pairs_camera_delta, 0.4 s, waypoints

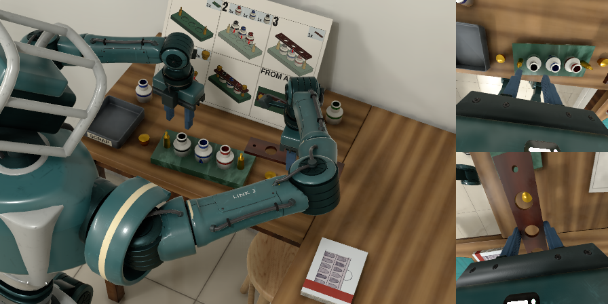R 150 13 1720, -2 66 75, 35 -70 62, 45. L -113 -77 1761, -3 66 75, 85 41 -33, 41. Base. Camera 1412, 2 -65 -76

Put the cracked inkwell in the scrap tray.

R: position x=+13 y=+4 z=-3 rotation rx=+0.0 ry=+0.1 rz=-0.1 grip=-6 | L: position x=+53 y=+34 z=+6 rotation rx=+0.1 ry=+0.2 rz=-0.1 | base forward=+0 left=+0 turn_left=+0.0
